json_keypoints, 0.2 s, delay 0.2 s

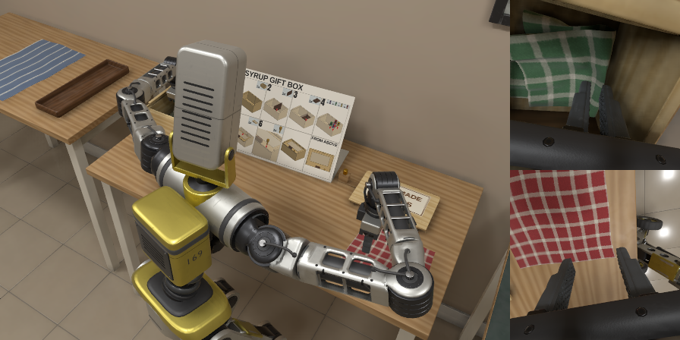R 346 -293 152, 0 0 -100, -94 -33 0, 50. L 437 651 61, 20 6 -98, 94 28 21, 12. Base. Camera -434 -689 1150, 50 54 -67, 73 -68 0
{"right": {"points": [345.8, -293.7, 272.5, 379.3, -281.8, 152.7, 313.3, -304.9, 152.3]}, "left": {"points": [412.9, 644.5, 178.4, 452.4, 655.7, 64.5, 422.3, 646.9, 57.7]}, "base": [0.0, 0.0, 0.000]}

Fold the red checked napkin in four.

{"right": {"points": [345.7, -293.8, 272.7, 379.2, -281.9, 152.9, 313.2, -305.0, 152.5]}, "left": {"points": [413.3, 645.1, 193.1, 452.8, 656.3, 79.1, 422.7, 647.4, 72.4]}}
